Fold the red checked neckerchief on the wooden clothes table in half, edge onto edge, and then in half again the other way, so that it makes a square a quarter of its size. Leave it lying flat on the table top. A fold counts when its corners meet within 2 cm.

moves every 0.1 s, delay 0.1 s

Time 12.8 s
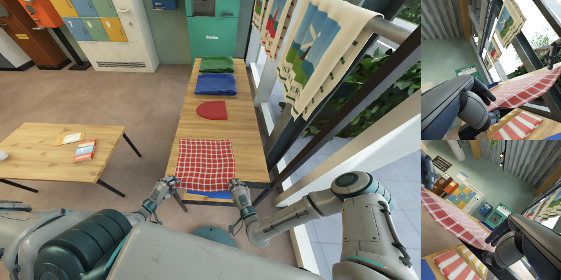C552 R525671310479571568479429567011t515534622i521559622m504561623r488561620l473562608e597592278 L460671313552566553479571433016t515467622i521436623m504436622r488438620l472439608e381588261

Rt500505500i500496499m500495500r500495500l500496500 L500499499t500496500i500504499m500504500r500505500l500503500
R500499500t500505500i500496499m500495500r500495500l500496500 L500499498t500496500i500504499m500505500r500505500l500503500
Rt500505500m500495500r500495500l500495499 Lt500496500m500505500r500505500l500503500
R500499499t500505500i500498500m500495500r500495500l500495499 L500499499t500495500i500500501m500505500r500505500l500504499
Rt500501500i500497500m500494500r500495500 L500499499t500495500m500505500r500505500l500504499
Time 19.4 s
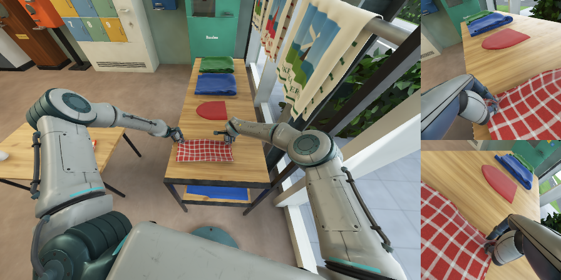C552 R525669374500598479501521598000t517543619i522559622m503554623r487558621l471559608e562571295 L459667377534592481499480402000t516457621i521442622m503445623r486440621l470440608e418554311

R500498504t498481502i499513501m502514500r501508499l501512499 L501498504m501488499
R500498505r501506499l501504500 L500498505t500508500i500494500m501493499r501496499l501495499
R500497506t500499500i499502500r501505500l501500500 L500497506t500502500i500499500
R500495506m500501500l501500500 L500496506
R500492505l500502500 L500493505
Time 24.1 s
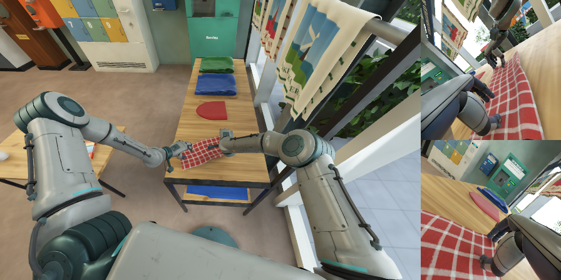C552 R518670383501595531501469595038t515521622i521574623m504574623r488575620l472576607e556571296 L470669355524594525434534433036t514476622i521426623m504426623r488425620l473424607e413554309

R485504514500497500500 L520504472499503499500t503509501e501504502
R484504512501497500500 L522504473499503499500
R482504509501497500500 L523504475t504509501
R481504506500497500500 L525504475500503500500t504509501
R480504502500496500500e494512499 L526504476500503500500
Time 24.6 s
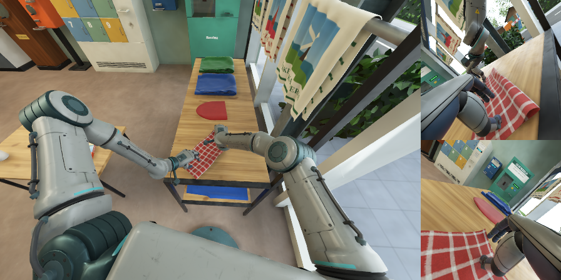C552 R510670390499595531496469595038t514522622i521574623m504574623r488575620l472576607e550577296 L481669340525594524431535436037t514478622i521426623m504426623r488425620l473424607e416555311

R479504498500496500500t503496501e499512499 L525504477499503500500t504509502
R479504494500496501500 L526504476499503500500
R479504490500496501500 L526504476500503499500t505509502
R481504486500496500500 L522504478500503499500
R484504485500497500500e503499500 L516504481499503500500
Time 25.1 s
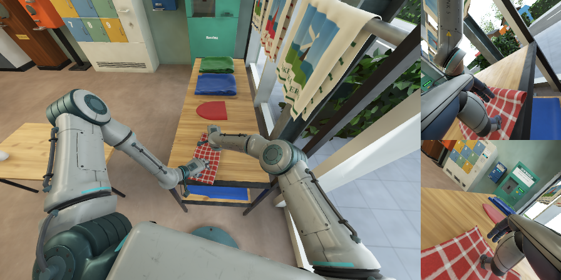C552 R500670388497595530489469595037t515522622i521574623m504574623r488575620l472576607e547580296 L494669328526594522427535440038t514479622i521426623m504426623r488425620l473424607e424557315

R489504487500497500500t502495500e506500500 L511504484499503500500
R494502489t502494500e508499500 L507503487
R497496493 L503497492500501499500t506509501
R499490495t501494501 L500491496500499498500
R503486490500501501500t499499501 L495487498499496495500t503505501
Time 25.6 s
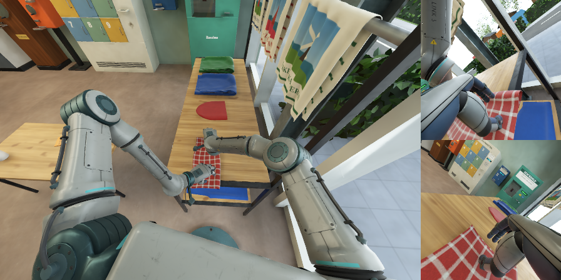C552 R495669381496595530485469594041t517518622i521574623m504574623r488575620l472576607e550576296 L500667320527594521425534443044t519485623i521426623m504426623r488425620l473424607e427557316

R507486480499501502500t498496500i500507500m500507500r500507500l500507499 L490487497498492492500t497502499i500494499m500493500r500493500l500494499
R510489474498502502500i500508500m500508500r500508500l500508498 L486491496499489490500t496501499i500492499m500492500r500492500l500493498
R511492471497503503500l500506499 L484494496499488488500t496500499i500494500
R511495470497503503500 L483497496500488488500
R511496469497503503500 L483498496500488487500
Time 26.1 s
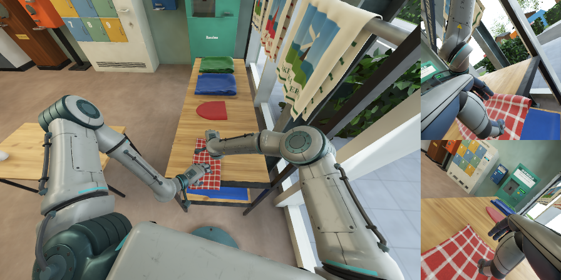C552 R499663369493596528490472595053t515514622i521582623m504582623r488582620l472584606e559565295 L494662319539589525443544431054t516487622i521418623m504418623r488418620l473417606e413563310

R511497468498503503500e519489496 L484499495501488487500
R512497465499503503500 L483499494503488488500
R512498460500502504500 L484499493504488489500
R512499456503501505500 L484500493505489489500
R510500453506499507500e520501495 L486501492505491490500
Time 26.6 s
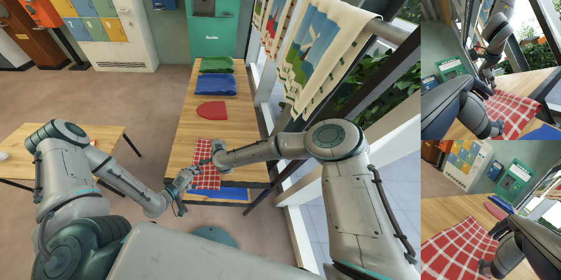C552 R505661349488595527497472596054t515513622i521582623m504582623r488582620l472584606e570559293 L485661316551577539471557423054t515487622i521418623m504418623r488417620l473417606e402576302

R508501452509496507500e519506496 L489501491505493493500
R506503453511494508500 L493501491504495495500
R503505457512493508500 L496502491503497497500
R500506460513492508500 L497503492502499498500
R499506464513491508500e498525503 L498503493502500499500
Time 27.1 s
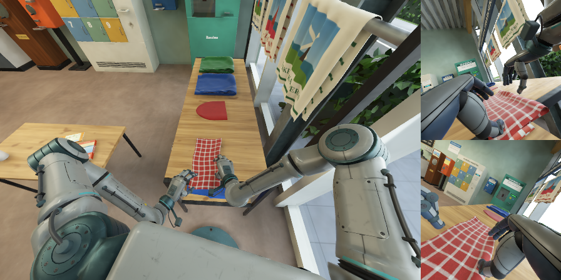C552 R508661328473587541494456590054t515513622i521582623m504582623r488582620l472584606e575563292 L481661312554568549485565426054t515487622i521418623m504418623r488417620l473417606e399584299

R500507466513491508500 L500504493502500500500
R500509467513491508500 L501505492502500500500
R500511470512492507500 L500507493502500499500
R500513476510494505500 L499510495503500499500
R499515485507496503500 L500513496503500500500
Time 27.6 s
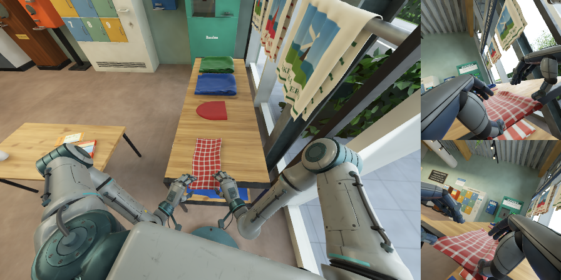C552 R507664308453569555489434574054t515513622i521582623m504582623r488582620l472584606e573581293 L480664308555565552487569429054t515487622i521418623m504418623r488417620l473417606e400591298

R499516493504498502500 L500514497502500500500
R500510497502499501500 L500509498
R500504499
hold
hold
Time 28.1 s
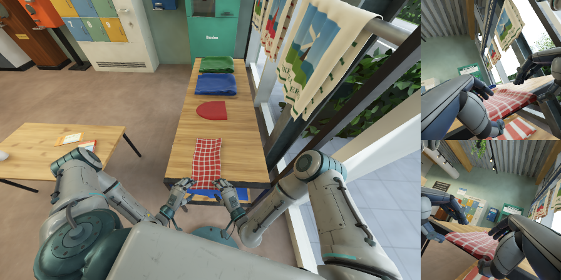C552 R507669305449565557489429570054t515513622i521582623m504582623r488582620l472584606e573587292 L480668307555564554487571430054t515487622i521418623m504418623r488417620l473417606e402595299

R500505501501500500500t500499500i500501500m500501500r500501500l500501500 L501506501501500500500t500501500i500499500m500499500r500499500l500499500
R500510502502500500500 L502511502503500500500
R500513503504500500500t500499500 L502513503505500499500
R501513505506500501500 L501512504505500499500
R501508510 L501508509503500499500
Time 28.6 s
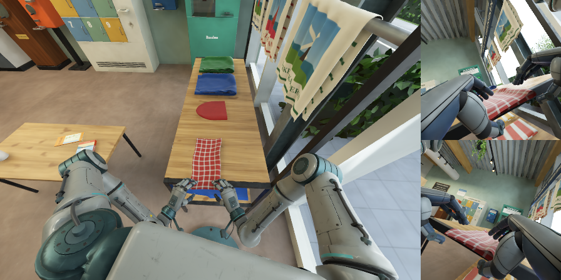C552 R507672306449563559489427567055t515513622i521583623m504583623r488583620l472584606e572591291 L481672308555561557487574433056t515488622i521417623m504417623r488417620l473416606e405599299

R501503514 L501503514
R500499514499500500500 L500500514
R500498510498500499500t500505500i500497500m500495500r500496500l500495501 L500498510498500501500t500495500i500502500m500505500r500504500l500505501
R500497505 L500497505
R500498501i500497500m500495500r500495500 Lm500505500r500505500
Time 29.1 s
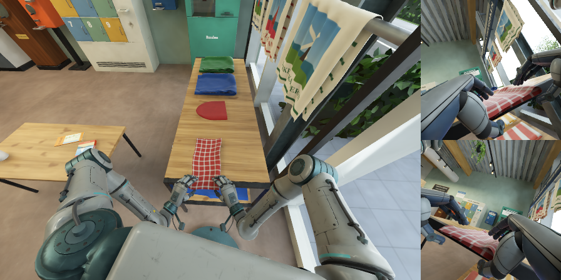C552 R507674312449561561489426566054t515513622i521582623m504582623r488582620l472583606e571591291 L481674313556560558487575435054t515487622i521418623m504418623r488417620l473417606e407598301

R500498500499500500500i500498500m500494500r500495500 L500498499499500500500i500502500m500505500r500505500
R501498500i500497500m500494500r500495500l500491501 Lt500499500m500505500r500505500l500506501
R500498500t500501500m500494500r500494500l500487501 L500499500t500498500i500502500m500505500r500506500l500512501
R500498500499500500500t500496500i500496500m500494500r500494500 L500498500499500500500t500503500m500505500r500506500
Rt500496500i500494500m500494500r500494500l501493500 Li500502500m500505500r500506500
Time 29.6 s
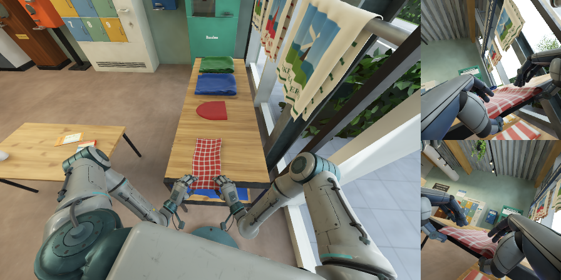C552 R507673312449562560489426567042t515518622i521578623m504573623r488574620l472572608e571590292 L481673314556561557487574434044t515483622i521421623m504427623r488426620l473427608e407597301

R500499499499500500500i500493500m500494500r500494500l500494500 L500498500m500505500r500506500l500505500
R500498499i500493500m500494500r500494500 L500498500499500500500i500502500m500505500r500506500l500505500
Ri500493500m500494500r500494500l500496500 L500498500i500507500m500505500r500506500l500505500
R500498500499500500500i500493500m500494500r500494500l500495500 L500498499i500508500m500505500r500506500l500505500
Ri500493499m500494500r500494500 L500499499499500501500i500508500m500505500r500506500l500505500
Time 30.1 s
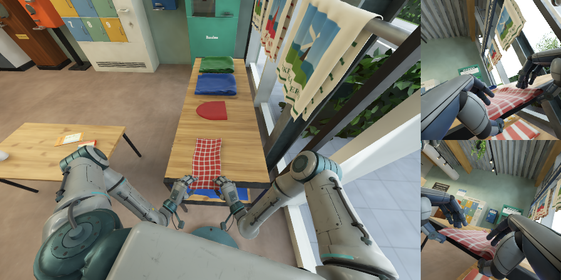C552 R507672312449563559489427568036t515514622i521568623m504563623r488564620l472562608e571588292 L481672314556562556487572432041t515486622i521424623m504435623r488435620l473437608e406596301

R500498500i500493499m500494500r500494500l500495499 L500499500i500508500m500505500r500506500l500505500
Rm500494500r500494500l500495499 L500498500i500508499m500505500r500506500l500506499
R500498500499500500500m500494500r500494500 L499498500499500500500i500508499m500505500r500506500l500505499
Ri500496499m500494500r500494500l501500500 L499498500m500505500r500506500
R500499500499500499500i500496499m500494500r500494500 Lm500505500r500506500
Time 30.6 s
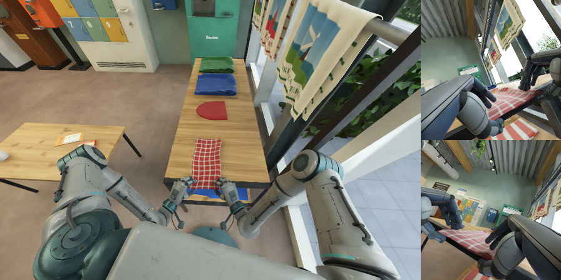C552 R507671312449564558489428569027t515514622i521559622m504553623r488555620l472554607e571587292 L481671313555563555487571431030t516486622i521438623m504443623r488445620l473445607e405594301

R500499500i500496499r500495499 L500499499i500504499m500505500r500506499l500499500
L501499499499500500500i500505499m500505500
R500499500499500500500i500498500l500504501 L500499500m500505500
R500495502497500500500i500497499r500499500 L500496502500500500500i500503499m500504500l500494501
R500490504495500500500i500496499 L500491504i500504499
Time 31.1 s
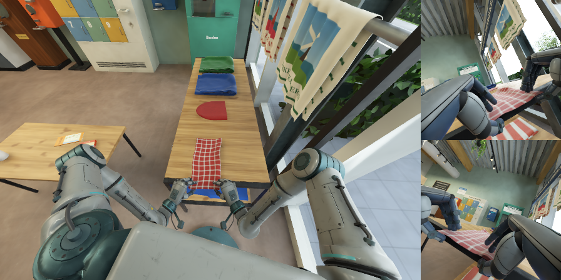C552 R507671312450565557488430570022t515514622i521554621m504548623r488548619l473557607e571585292 L481670313555564554487571430023t516486622i521444621m504451623r487452619l473445607e405593301

R500483508492501499500 L501484508
R501476514489501498500i500497499 L501478512
R501471522486501497500t500507499m500498498l500498500 L501472520499499500500i500504499
R500470527485502498500t501520496i499493497m500494497 L501471526498498500500t500486498i499505498m500503498e485469492
R500472526486502498500t500505500i500499500m499500500l500494499 L502474526t500494500i500503499m499500500l500504500
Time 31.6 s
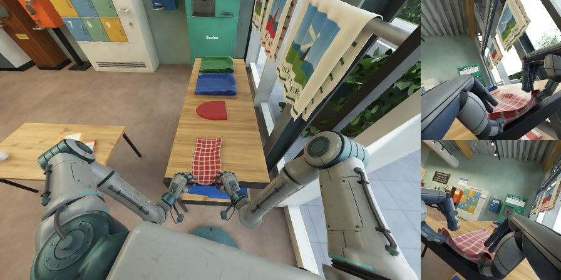C552 R507659320453577544488445583014t515518622i521549619m504546622r488547619l473559608e573560292 L482659321554564554487570430019t515485622i521450620m504453623r487453619l473440608e399581299

R501477523488502498500t500505501m500502501 L501478522499499500500t500494500m500499500
R501483518491501499500t499504502l500496499 L501483517499499500500t500494500l500505499
R501488512494500500500t500509500l500496499 L501489512499499500500t500491500l500504499
R501493507497500499500t500509500i500504501m500504500r500504500l500499500 L501494507t500491500i500496501m500496500r500496500
Rt500509500m500504500l500501501 Lt500492500l500500501
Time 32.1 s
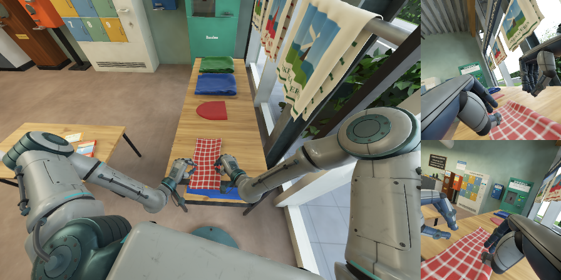C552 R508650329455584531489461591002t515531622i521548619m504547623r488548619l472551606e575546287 L482649330554566553488568428004t515471622i521452619m504453622r487453619l472446607e396573297

Rt500507500 Lt500492500
Rt500506500 L499500500t499493500
Rt500506500 Lt499494500l500501500
Ri500499500 Lt500494500
Rt501513494i499493497m500497498 Lt500495500
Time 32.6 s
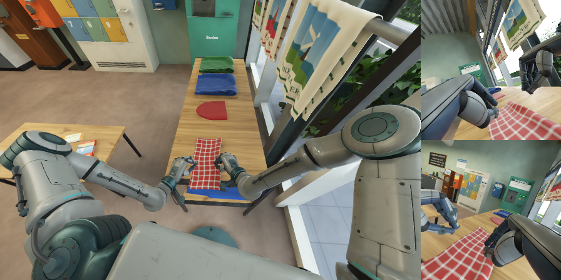C552 R508650329456584531489461591000t515540622i521552620m504551623r488551619l472553607e575546287 L482649330553566553488568428000t515462622i521448620m504449622r487449619l472446607e396573296

R500501498501500500500t502513494r500502501l500502500 L500501498t500497500i500499500m500498500r500498501l500499500
R499504492503500501500t501499498i500505501m500507501r499511502l498511501 L500504492t500508501i500490502m500489502r500491501l498490501
R499508484506500501500t500479501i501520503m499527503r499522502l499520501 L500507485t500521501i500480503m500478502r499475502l498480501
R499511477510499501500t500473501i500523503m499526501r500525500l501524499 L499509479500501500500t500527500i499478502m500476501r500474500l500478500
R498514473513498502500t500476501i500521501m501518499r501515499l501517498 L499512475m500485499
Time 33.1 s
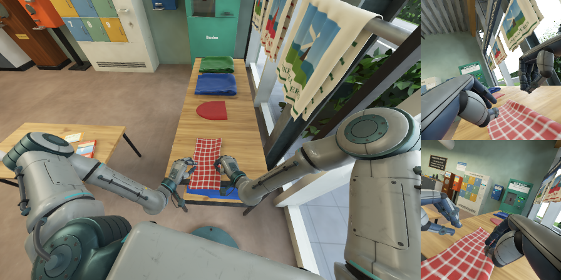C552 R508651326455582535489456589006t515538621i521559622m504560624r487563621l471564608e574549288 L482651327553566553488568428014t515467623i521438623m504438624r487438621l471436608e396575297

R498516469514498502500t500487500i500512500m501509498r501507498l501511498 L498515471500501500500t500510498i500489499m500490498r501492498l502491499
R498518470514499502500r500505499 L498517471500501500500t500503499r500497499l501493499
R498522471513499502500m500503500e495553507 L499520473501502500500i500497499
R499525475512499502500 L499523477502502500500i500499500
R500525484509499502500 L499523485502501499500
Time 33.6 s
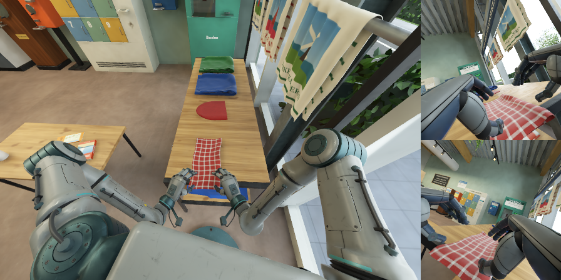C552 R507659311451570552488436576051t515515622i521580623m504580623r488581620l472583606e570571294 L481659312554565553487569429052t515486622i521419623m504419623r487419619l472418606e398585297

R500523491505499501500 L500522492502500499500
R499518496503500500500 L500518496502500500500
R500512498 L500512497502500500500
R500505499 L500505499
hold
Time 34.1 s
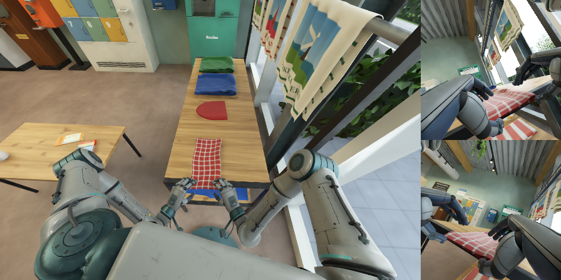C552 R506670306450564559489428569051t515514622i521581623m504581623r487582620l472583606e569587293 L481669307555562555487572432052t515486622i521419623m504419623r487419619l472417606e403596298

R500500500
hold
R500501500 L500501500
R500504500 L500504500
R500508501501500500500 L500508500501500500500
R500511503504500501500 L500511502504500499500
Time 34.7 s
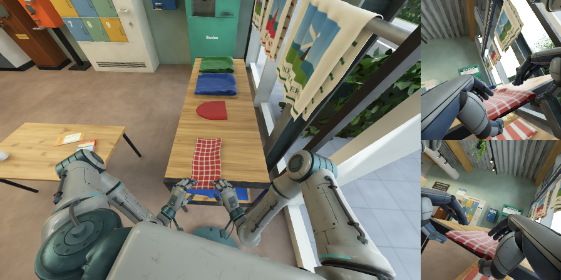C552 R506671306450564559489428569051t515514622i521581623m504581623r487582620l472583606e569588293 L481670308555562555487572432052t515486622i521419623m504419623r487419619l472417606e404597299

R501511506505500501500 L500511506505500499500
R501507511 L500508512
R501503516 L501503515
R501501516 L501500516
R501499513 L500499513
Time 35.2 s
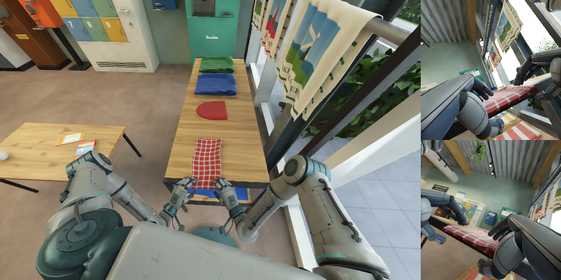C552 R507675312449560562490425565051t515514622i521581623m504581623r487582620l472583606e567592292 L481675313556559558488576436052t515486622i521419623m504419623r487419619l472417606e407600301

R500497508 L500498508
R500496504t500505500i500495500m500495500r500495500l500497501 L500497504t500495500i500503500m500505500r500505500l500505501
L500497500
R500498499i500495500m500495500r500495500l500496501 L500498499499500500500i500503500r500505500
R500498499499500500500i500495500m500495500r500495500l500495501 L500498499i500504500m500504500r500505500l500503501
